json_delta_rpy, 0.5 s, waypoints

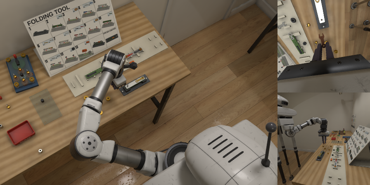R 700 5 957, 0 0 -100, -100 -4 0, 13. Base. Camera 193 325 2143, 32 -30 -90, -52 -85 10

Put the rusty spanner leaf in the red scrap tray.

{"arm": {"position": {"x": 13.6, "y": 207.5, "z": 0.2}, "rotation": {"roll": 0.2, "pitch": 0.1, "yaw": 1.1}, "grip": 0.08}, "base": {"forward": 0.0, "left": 0.1, "turn_left": 0.0}}
